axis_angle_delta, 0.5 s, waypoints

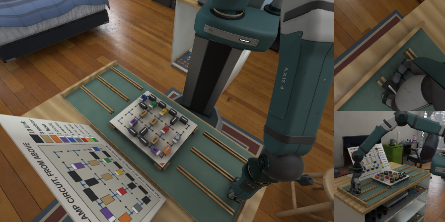R 557 274 46, -59 10 -80, 79 -14 -60, 11, tips 18 52 119, 23 77 98, 5 79 104. Base. Camera 785 68 599, -53 -20 -83, -43 90 5

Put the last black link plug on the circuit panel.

position: -0.1 -0.5 4.2; rotation: 0.01 -0.03 1.00 1.4; gripper: 0.0; thumb: 0.1 0.7 -0.4; index: 0.0 -0.1 0.0; middle: 0.0 -0.1 0.0
base: 0.0 0.0 0.0
